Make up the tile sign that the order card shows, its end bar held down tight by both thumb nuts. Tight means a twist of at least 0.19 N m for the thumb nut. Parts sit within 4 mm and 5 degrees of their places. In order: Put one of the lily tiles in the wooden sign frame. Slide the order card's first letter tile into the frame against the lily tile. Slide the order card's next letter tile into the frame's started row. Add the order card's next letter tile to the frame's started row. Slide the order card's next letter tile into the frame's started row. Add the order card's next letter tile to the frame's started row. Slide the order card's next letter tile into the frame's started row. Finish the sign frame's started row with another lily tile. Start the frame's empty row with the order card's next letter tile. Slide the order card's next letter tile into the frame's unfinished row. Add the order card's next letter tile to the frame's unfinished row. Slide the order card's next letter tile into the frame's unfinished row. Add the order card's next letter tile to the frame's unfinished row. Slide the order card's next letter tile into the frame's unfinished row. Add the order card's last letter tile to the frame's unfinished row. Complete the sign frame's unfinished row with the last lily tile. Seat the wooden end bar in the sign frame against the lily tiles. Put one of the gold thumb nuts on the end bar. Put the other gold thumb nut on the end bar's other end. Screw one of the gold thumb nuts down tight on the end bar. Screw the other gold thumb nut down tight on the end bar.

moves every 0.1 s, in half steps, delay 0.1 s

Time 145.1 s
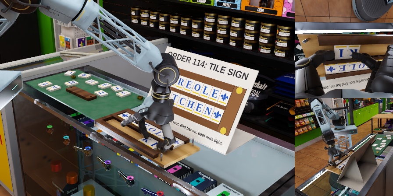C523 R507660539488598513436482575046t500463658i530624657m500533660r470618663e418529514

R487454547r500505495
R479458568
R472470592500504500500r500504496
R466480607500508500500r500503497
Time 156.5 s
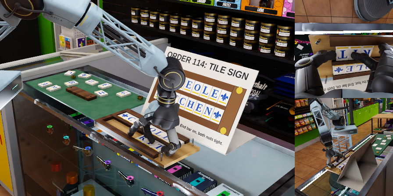C523 R510663535489598513436483575042t500466658i530607670m500531660r470607669e421532513

R487502513
hold
hold
R500500500500500500500t500501500
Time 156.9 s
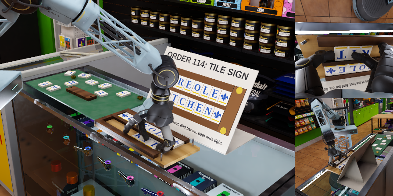C523 R507663539489598513436482575046t500463657i530607670m500532660r470607669e419530514

hold
R500492502
R500478502t500502500
R495464506
R491456513500504500500t500502500i500502499r500502499
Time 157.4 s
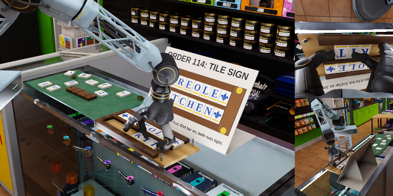C523 R507660539489598513436483575045t500464657i530607670m500532660r470607669e419529515

R480454532500512500500i500509494r500509494
R472454553500520500500i500512492r500511492
R458462576498526500500i500512491r500512492
R446474593498534500500i500509493r500509493
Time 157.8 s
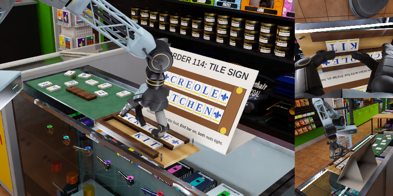C523 R502651547490599514443483581044t500465657i530617664m500532660r470616664e414521519

R438484608498542500500i500506495r500506495
R431492617500546500500
R429498621500548500500r500502498
R426500623500548500500i500501499
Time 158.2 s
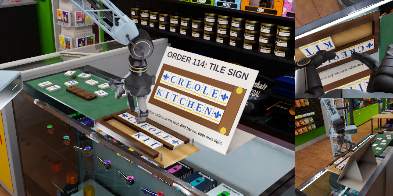C523 R488649572496599515474485595044t500465657i530624658m500532660r470624657e406506536

R428498625498548500500
R428498625498548500500
R431498621498546500500
R436500612500544500500
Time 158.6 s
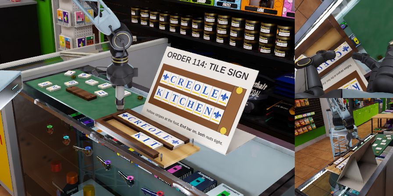C523 R476648594501599514503486599044t500465657i530625657m500532660r470624657e401498550

R440500604500542500500
R443500596500538502500
R448498591498536502500
R450498587500534500500e480488556
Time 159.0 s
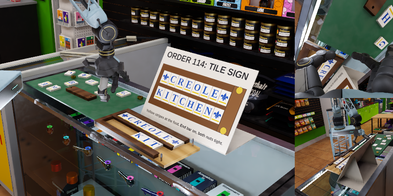C523 R464649615504599512531487594044t500465657i530625657m500532660r470624657e396492567

R451498585500532500500
R453500581500532500500
R455500582498530500500
R455500582498530500500
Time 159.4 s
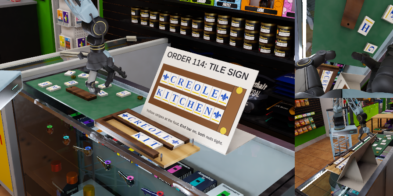C523 R454648632507599510553488584044t500465657i530625657m500532660r470624657e392490579

R453498579500530502500
R453498579500532502500
R455500580500532500500
R455500582500532500500
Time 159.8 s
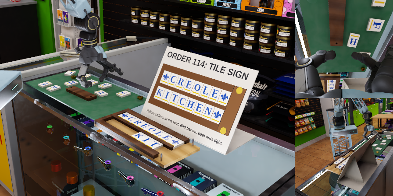C523 R445648648508599508570489570044t500465657i530625657m500532660r470624657e387489591

R455500582500532500500
R453500581500532502500
R453500585500532502500
R452498587500534502500
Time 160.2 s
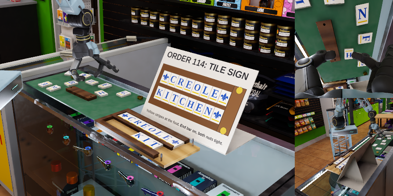C523 R436648665509599506584490553044t500465657i530625657m500532660r470624657e383490603

R448500591500536500500
R445498597500538500500
R440500604500538500500
R440500610500542502500
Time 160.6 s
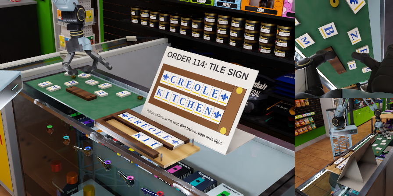C523 R425648684509600503595491529044t500465657i530625657m500532660r470624657e379492615

R437502614500544502500
R435502618500546502500
R433508615500544500500
R440518604500540500500
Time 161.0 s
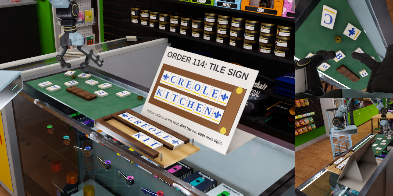C523 R412649707508600500600492498044t500465657i530625657m500532660r470624657e374497631

R450528587502534500500
R462534568502526500500
R473532547502518500500
R483526530502512500500
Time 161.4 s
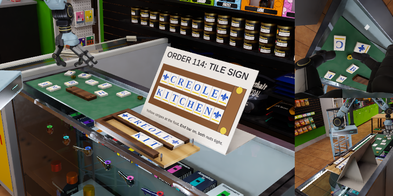C523 R403654724507600498597492476044t500465657i530625657m500532660r470624657e369504645

R492516515502506500500
hold
R498502500
hold
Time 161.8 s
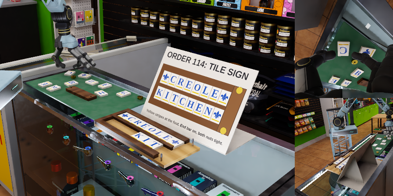C523 R401658727507600498596493472044t500465657i530625657m500532660r470624657e369508650

hold
hold
R500518500
R500536500
R500540500
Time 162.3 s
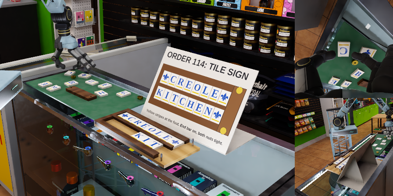C523 R401660727507600498596493472044t500465657i530625657m500532660r470624657e369508650

R500524500
R498510498
hold
hold
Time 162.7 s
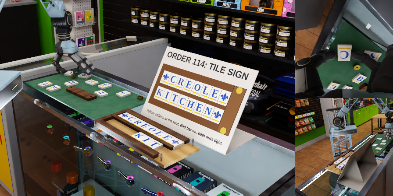C523 R401664727507600498596493472044t500465657i530625657m500532660r470624657e370511654

Rt500503501m500498500
Rt500506501m500495500
Rt500506500
Rt500505500m500495500
Rt500504500m500499500
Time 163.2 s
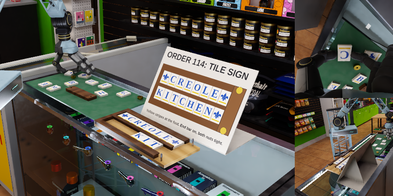C523 R401664727507600498596493472036t500469658i530625657m500529660r470624657e370511653

Rt500499500
Rt500499499i500498502m500496498r500498502
Ri500493506r500495504
Rt500501499m500495498r500493505
Ri500493505r500493506
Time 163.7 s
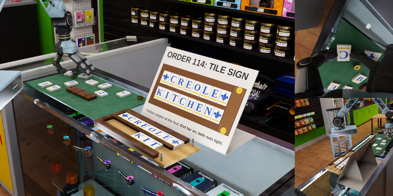C523 R401664727507600498596493472033t500470658i530621660m500526660r470621660e370511653

Ri500494505m500497499r500495504
Ri500493505r500495504
Rr500493505
Ri500499501r500494504
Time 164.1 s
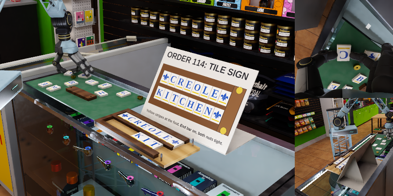C523 R401664727507600498596493472032t500470658i530613667m500526660r470615665e370511653

R500492500t500503499i500497502m500495499r500493505
R500478500i500496503r500492505
R503462494500498502500t500504499i500497502r500492505
R510452485500494500500i500497502m500495498r500492504
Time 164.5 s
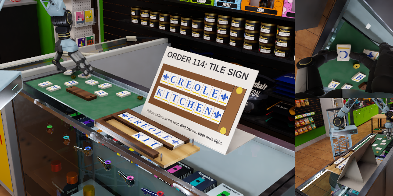C523 R401661727507600498596493472032t500470658i530609670m500525660r470606670e369509651

R520452468500488500500m500494498r500493504
R528454449500482500500i500497501r500494503
R542460428500474502500
R554470409500466502500i500497502
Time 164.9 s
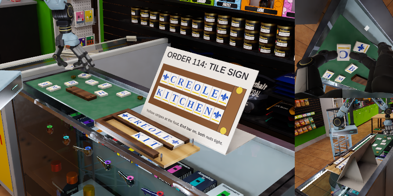C523 R405652720507600499598493482032t500470658i530606671m500525660r470599674e370504644

R562480396500460500500i500494503r500499501
R565488386500456500500
R565492386498454500500i500497501
R564496388498456500500i500497501r500499500
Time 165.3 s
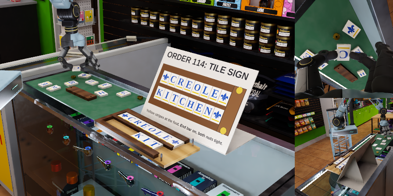C523 R417649699507600502599493510032t500470658i530600674m500525660r470598675e375496629

R562498394498458502500
R559498400500460502500
R559500402500460500500
R557500404500462500500
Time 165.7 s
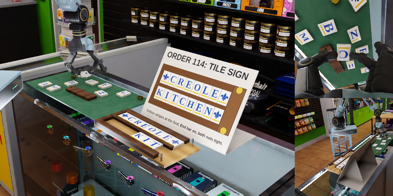C523 R430648678506600503592493539032t500470658i530598675m500525660r470597675e381492614

R554500405498462500500
R554500407498464500500
R552500409500464500500
R552498409500464500500
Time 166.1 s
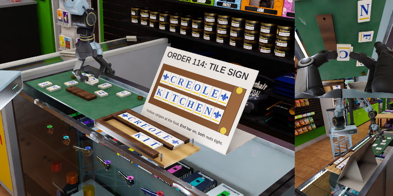C523 R441649659506600504578493562032t500470658i530598675m500525660r470597675e386491602

R554498409500464500500
R554500409500462500500
R554502407500462500500e530506431
R554500405500462500500m500494497
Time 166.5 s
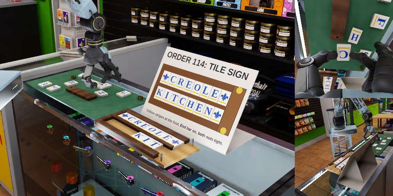C523 R452648640505600507559492580032t500470658i530598675m500525660r470597675e390490590

R557500404500462500500
R559500402500460500500
R561500400500460500500
R562500396500458500500
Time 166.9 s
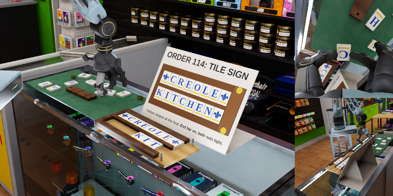C523 R463648621503600508535492593032t500470658i530598675m500525660r470597675e396492575

R564500390500456500500
R569502385500452500500
R573500381500452500500
R573500379500452500500
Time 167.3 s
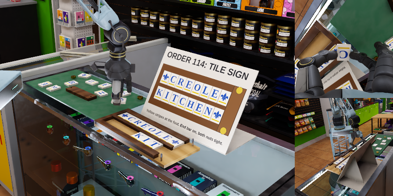C523 R478648595500600509499491600032t500470658i530598675m500525660r470597675e403498555

R571500381500452500500
R571500381500452500500
R571500379500452500500
R571500379500452498500
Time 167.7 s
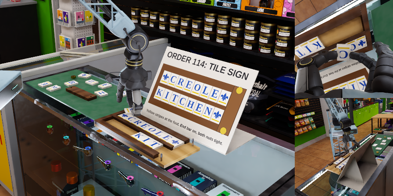C523 R491648574497600508470491595032t500470658i530598675m500525660r470597675e407504542

R571502381500456498500
R573502381498462500500
R573500383498470500500
R571502387498478500500
